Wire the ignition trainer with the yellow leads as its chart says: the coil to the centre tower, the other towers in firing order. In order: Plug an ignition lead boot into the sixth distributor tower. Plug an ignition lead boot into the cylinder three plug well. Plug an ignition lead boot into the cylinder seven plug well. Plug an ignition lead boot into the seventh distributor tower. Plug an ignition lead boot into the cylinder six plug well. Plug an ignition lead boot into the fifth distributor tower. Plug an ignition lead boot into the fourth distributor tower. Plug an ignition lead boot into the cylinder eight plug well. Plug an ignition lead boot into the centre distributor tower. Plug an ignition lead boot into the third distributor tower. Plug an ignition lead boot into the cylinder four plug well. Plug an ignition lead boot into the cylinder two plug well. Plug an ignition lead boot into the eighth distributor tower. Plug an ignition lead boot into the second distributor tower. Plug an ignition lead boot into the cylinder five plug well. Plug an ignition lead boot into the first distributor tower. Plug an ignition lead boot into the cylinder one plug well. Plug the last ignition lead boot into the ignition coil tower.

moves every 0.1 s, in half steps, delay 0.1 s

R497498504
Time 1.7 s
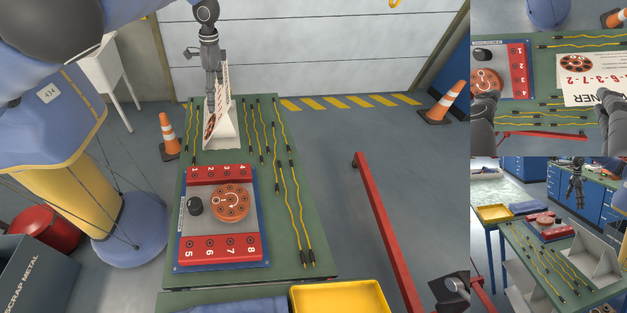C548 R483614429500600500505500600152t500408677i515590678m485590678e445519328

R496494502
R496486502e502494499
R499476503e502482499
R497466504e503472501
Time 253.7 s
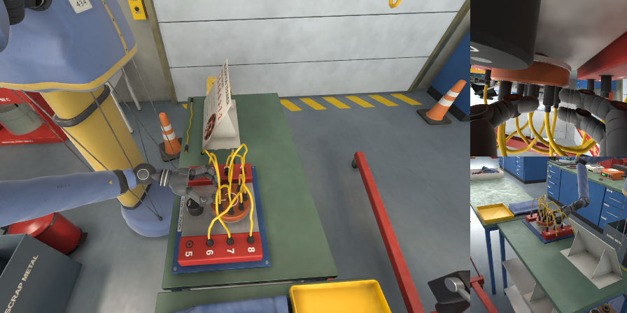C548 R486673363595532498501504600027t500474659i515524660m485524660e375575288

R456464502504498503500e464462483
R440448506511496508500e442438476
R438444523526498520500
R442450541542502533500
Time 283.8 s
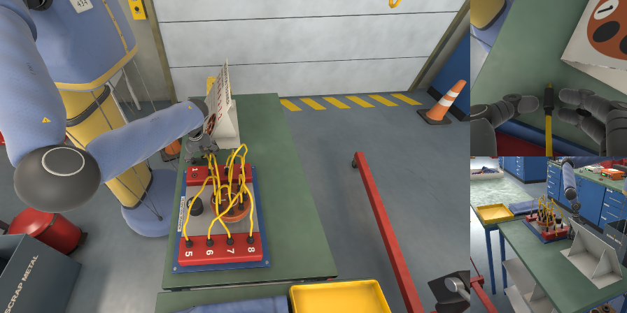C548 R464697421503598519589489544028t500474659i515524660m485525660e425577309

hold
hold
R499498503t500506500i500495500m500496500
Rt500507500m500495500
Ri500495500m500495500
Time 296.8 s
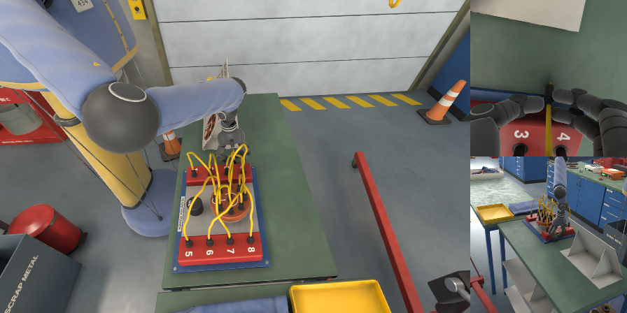C548 R501687412508600496599493515008t500483659i515514660m485514660e453559327

R458396475526488507500t500504500i500495500m500495500
R437386474530484505500t500504500i500495500m500495500
R425390478529480503500t500505500i500495500m500495500
R419396479528474501500t500505499i500495499m500494499e378454412
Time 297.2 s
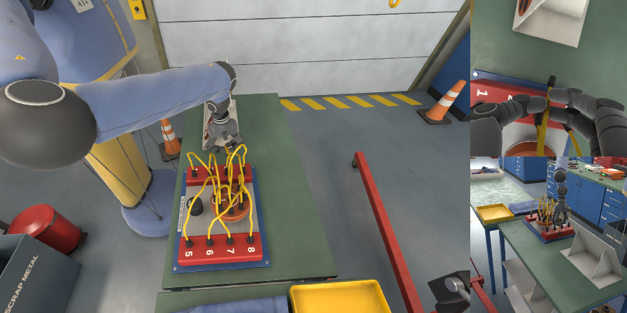C548 R491665407505599515597491524000t500486660i515508660m485510661e437548309

R416398480528468497500t500502498i500498499m500497498e371456420
R411402476525462492500t500510493i500493496m500491495e361466427
R409410468520454487500t500516488i500489493m500485491e353468434
R411428454513444482500t500520487i500487492m500483490e354470444
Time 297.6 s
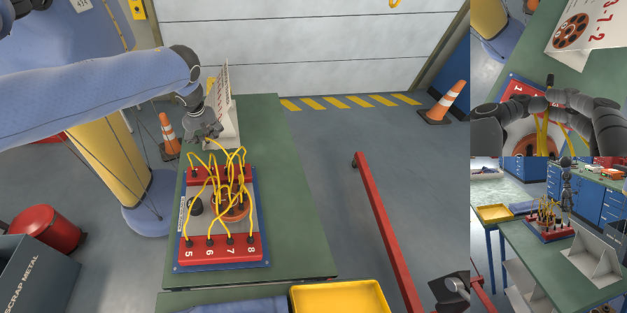C548 R472643401504594533587480546000t500488659i515503658m485509660e409538291

R413450437505436475500e351476455
R423472425497430472500t500517488
R443498419490432471500
R454520416484432470500
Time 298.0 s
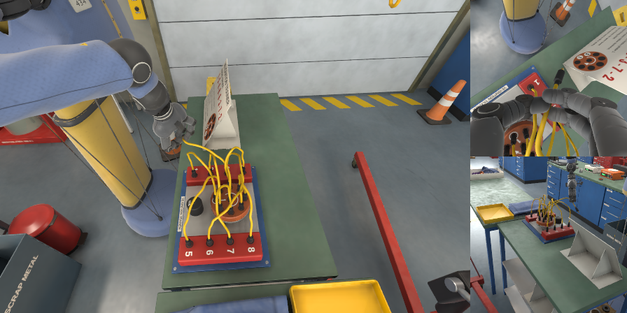C548 R454634386505593536549466580000t500491658i515500657m485508660e379533281

R470534416479436468500
R485550418476442467500
R504564419475448464500
R527580425472456458500
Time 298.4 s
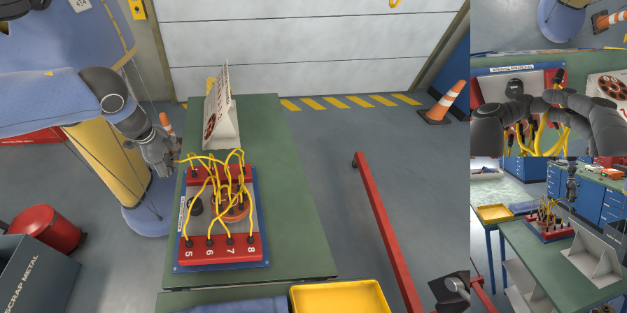C548 R450644367514595527498473596000t500491658i515500657m485508660e359534279

R540588437472468458500
R542582451476482467500
R541568470484492477500e508514503
R534558492491498487500
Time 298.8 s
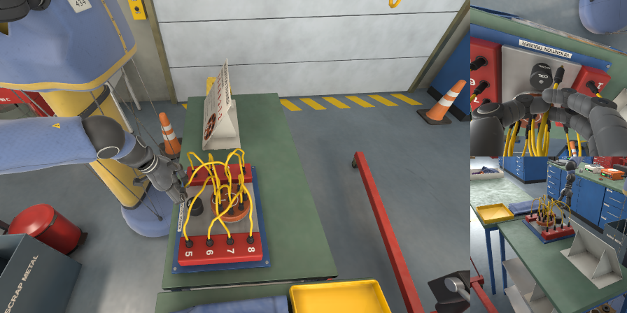C548 R459663354533593515472495596000t500491658i515500657m485508660e352538279

R525540505496500493500
R514522506
R505510504
R500502504
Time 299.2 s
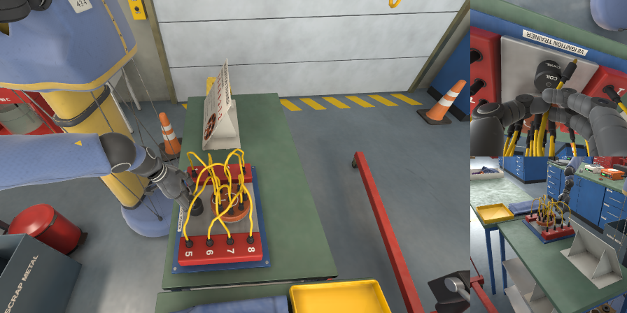C548 R464671353537592512471498596000t500491658i515500657m485508660e358541279

hold
hold
hold
hold
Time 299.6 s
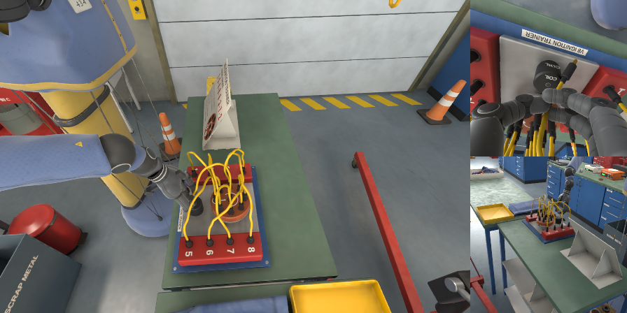C548 R464671353537592512472498596000t500491658i515500657m485508660e358541279

R501496502
R502496504
hold
R499498503
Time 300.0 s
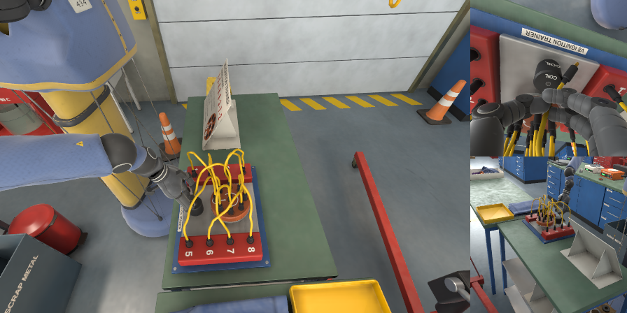C548 R464671353537592512472498596000t500491658i515500657m485508660e358541279

hold
hold
hold
hold
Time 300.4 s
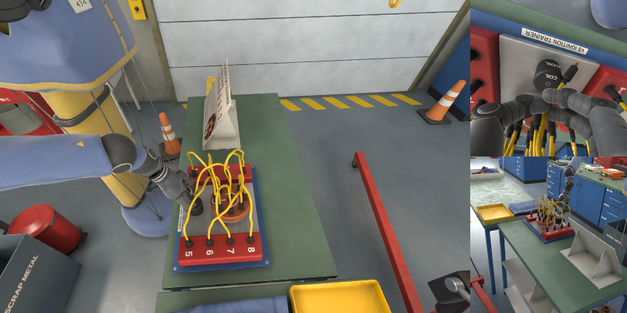C548 R464671353537592512472498596000t500491658i515500657m485508660e359541279

R493500504504510507500
R485502506508522516500
R478506509509534527500
R471510513509544536500
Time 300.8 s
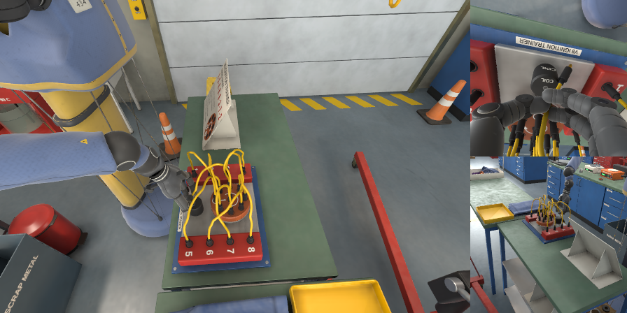C548 R462672354531594513483492598000t500491658i515500657m485508660e361541279

R468510512505550540500
R466512513501548542500e582504512
R471516513498540535500e579502513
R478512509493528526500t500516490e563508513
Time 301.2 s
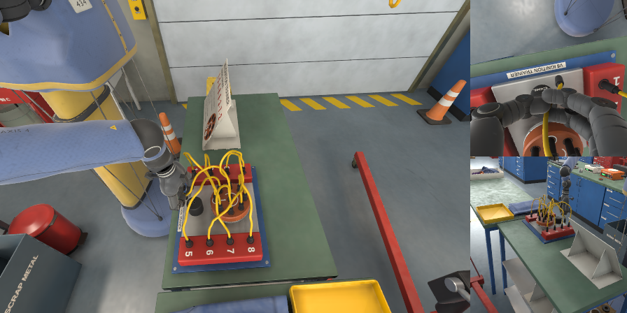C548 R455674356508599510522489597000t500491657i515500657m485508658e375542281

R484508508495514516500
hold
hold
hold
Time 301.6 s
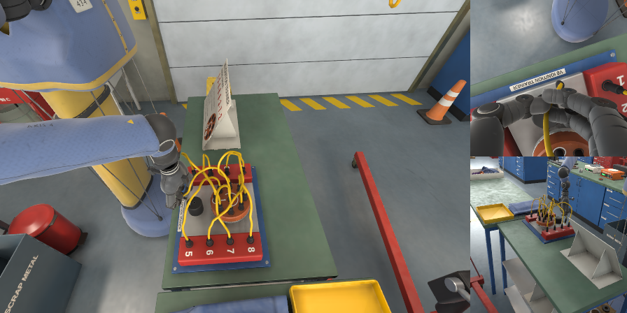C548 R453675356500600507532494595000t500491657i515500657m485508658e383543283

R497500504i500492495
R497496504t500508494i500499498m500492496
R497494504t500494499i500513502m500506500
R497496504t500485502i500520503m500515501
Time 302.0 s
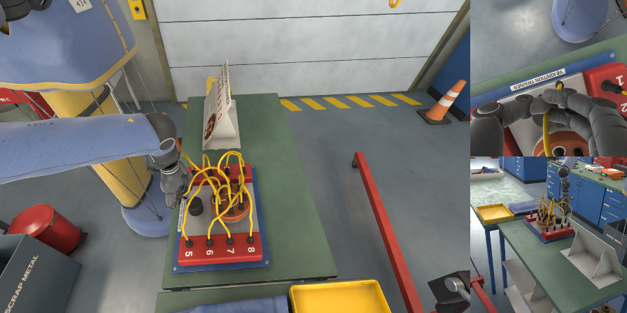C548 R453674356499600506532494595000t500491657i515501656m485508658e384543283

R497498504t500482504i500517503m500518502
Rt500483504i500515503m500517503
Rt500494500i500509501m500509501
Rm500502500
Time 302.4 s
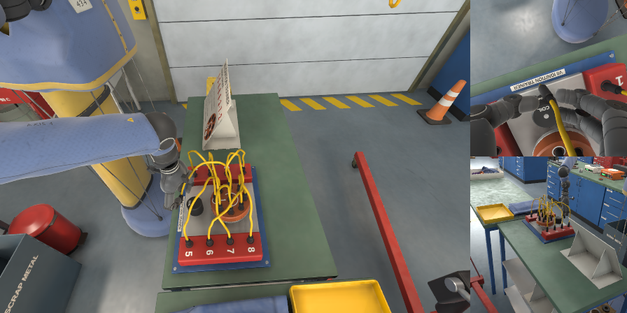C548 R453674356499600507532494595027t500473660i515520660m485525660e383543283

Rt500502499m500498500
hold
hold
R496496502
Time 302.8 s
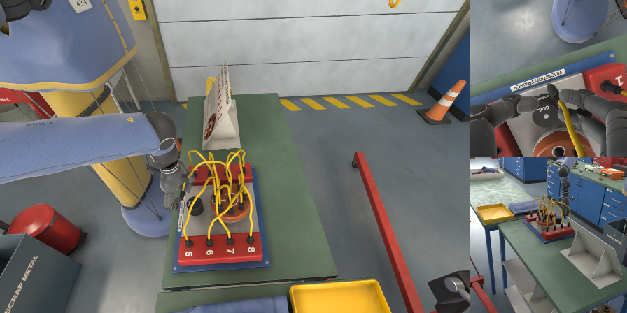C548 R453674356499600507532494595028t500474658i515524660m485525660e383543283

hold
hold
hold
R497500508498482488500
R497504513494462476500
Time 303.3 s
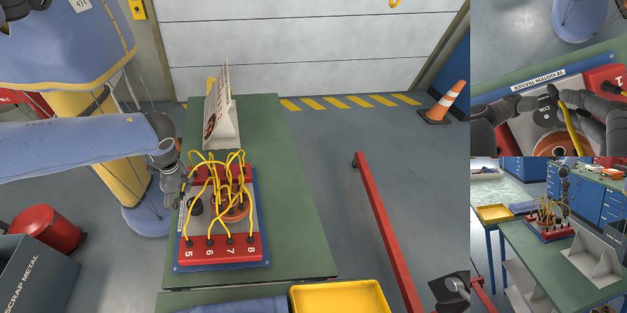C548 R453674356499600507532494595028t500474658i515524660m485524660e383543283

R494506514488448468500
R494508514483440464500
R494510514481442467500e447504493
R495514512481454476500
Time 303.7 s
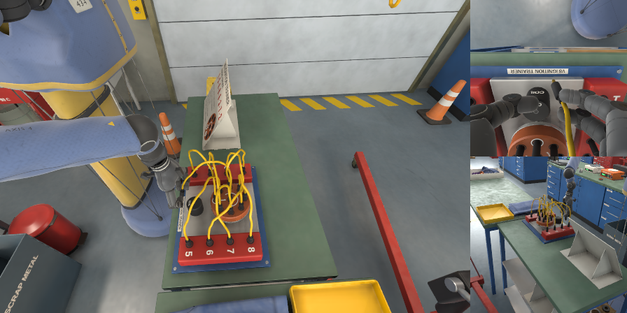C548 R453676359519598502494499600028t500474658i515524660m485524660e373544281

R496512506487474484500
R495512503i500499500
R495508503499498498500
hold
